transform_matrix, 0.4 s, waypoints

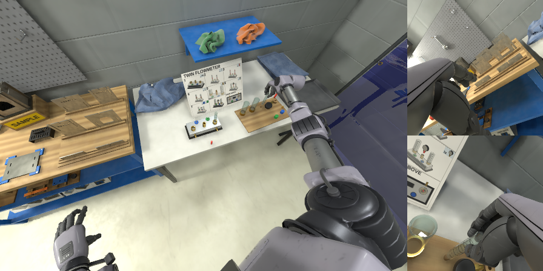R 460 -795 937, 3 -2 -100, 87 -49 3, 11, tips 15 33 124, 22 59 125, 5 60 125, -11 40 63, -27 38 57. L 433 322 1016, 48 6 -88, -88 8 -47, 96, tips 15 12 123, 26 -105 124, 5 -106 125, -16 -106 122, -40 -102 103. Base. Head -39 62. Camera 210 -40 1614, 36 -29 -88, -63 -78 0
right matrix: 0.494 0.869 0.028 0.460 0.869 -0.494 -0.018 -0.795 -0.001 0.033 -0.999 0.937; gripper: 0.011; thumb: 0.015 0.033 0.124; index: 0.022 0.059 0.125; middle: 0.005 0.060 0.125; ring: -0.011 0.040 0.063; little: -0.027 0.038 0.057
left matrix: -0.042 -0.878 0.477 0.433 -0.995 0.081 0.061 0.322 -0.092 -0.471 -0.877 1.016; gripper: 0.096; thumb: 0.015 0.012 0.123; index: 0.026 -0.105 0.124; middle: 0.005 -0.106 0.125; ring: -0.016 -0.106 0.122; little: -0.040 -0.102 0.103
base: 0.000 0.000 0.000
head: -0.679 1.084

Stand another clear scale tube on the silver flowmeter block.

right matrix: 0.493 0.869 0.030 0.460 0.870 -0.493 -0.015 -0.794 0.001 0.033 -0.999 0.941; gripper: 0.000; thumb: 0.017 0.049 0.119; index: 0.021 0.050 0.122; middle: 0.005 0.052 0.122; ring: -0.011 0.040 0.058; little: -0.027 0.038 0.054
left matrix: -0.042 -0.878 0.477 0.433 -0.995 0.081 0.062 0.322 -0.093 -0.472 -0.877 1.016
